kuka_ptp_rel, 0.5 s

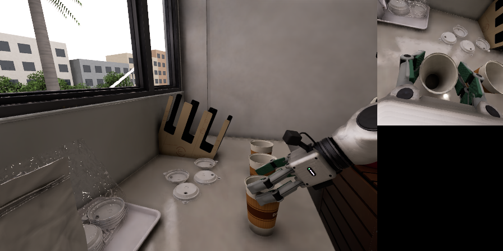R joints -65 42 93 -66 55 122, 742 468 127, 75 -15 -64, -19 -98 0, 76. Camera 764 889 375, 36 -90 -24, -93 -36 -4

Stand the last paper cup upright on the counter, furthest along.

PTP_REL {A1 -0.01, A2 0.03, A3 -0.01, A4 -0.10, A5 0.03, A6 0.07}
GRIP(111.7)
